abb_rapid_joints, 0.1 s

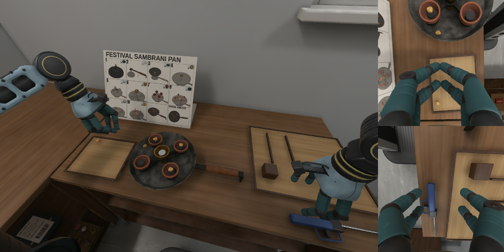R joints 65 74 -53 137 94 -103 59, 334 -247 105, 0 0 -100, 100 4 0, 66, tips 19 -41 132, 19 41 131, -19 41 131, -19 -41 131. L joints 80 84 -70 103 111 -93 19, 420 353 126, 0 -36 -93, -100 4 -1, 0, tips 19 5 131, 19 -8 131, -19 -8 130, -19 7 130. Torso joints 550. Base. Head 12 45. Camera 132 17 493, 69 15 -71, 21 -98 0
T_ROB_R: MoveAbsJ [64.9,74.0,-53.0,137.2,94.5,-103.4,59.1], vmax, fine, tool0;
T_ROB_R: g_MoveTo 65.5;
T_ROB_R: Set_thumb [18.6,-40.6,131.5];
T_ROB_R: Set_index [18.6,41.1,130.7];
T_ROB_R: Set_middle [-18.6,41.1,131.2];
T_ROB_R: Set_ring [-18.6,-41.5,131.1];
T_ROB_L: MoveAbsJ [80.4,83.5,-70.2,103.3,111.0,-92.8,19.2], vmax, fine, tool0;
T_ROB_L: g_MoveTo 0.0;
T_ROB_L: Set_thumb [18.6,4.7,130.9];
T_ROB_L: Set_index [18.6,-8.5,130.7];
T_ROB_L: Set_middle [-18.6,-8.0,129.8];
T_ROB_L: Set_ring [-18.6,7.3,130.1];
Set_torso [549.9];
Set_base [0.0,0.0,0.0];
Set_head [12.0,44.9];

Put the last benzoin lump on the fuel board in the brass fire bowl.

T_ROB_R: g_MoveTo 65.8;
T_ROB_R: Set_thumb [18.6,-40.8,131.5];
T_ROB_R: Set_index [18.6,41.3,130.7];
T_ROB_R: Set_middle [-18.6,41.9,131.1];
T_ROB_R: Set_ring [-18.6,-42.1,131.0];
T_ROB_L: MoveAbsJ [79.2,83.1,-71.3,101.1,100.4,-95.0,12.7], vmax, fine, tool0;
T_ROB_L: Set_thumb [18.6,2.7,130.0];
T_ROB_L: Set_index [18.6,-4.5,129.4];
T_ROB_L: Set_middle [-18.6,-7.8,129.5];
T_ROB_L: Set_ring [-18.6,6.1,129.9];
Set_base [0.0,0.1,0.0];
